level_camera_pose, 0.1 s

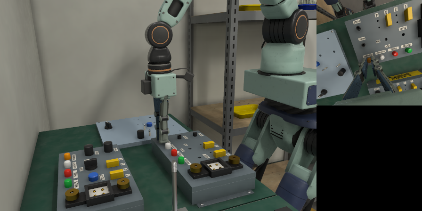R 1 294 712, 0 100 0, 33 0 -95, 14. Base. Camera 348, -1 28 96, 100 3 0
R500573428500600500533500405014 B500500500

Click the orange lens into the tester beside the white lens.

R500573428500600500533500406028
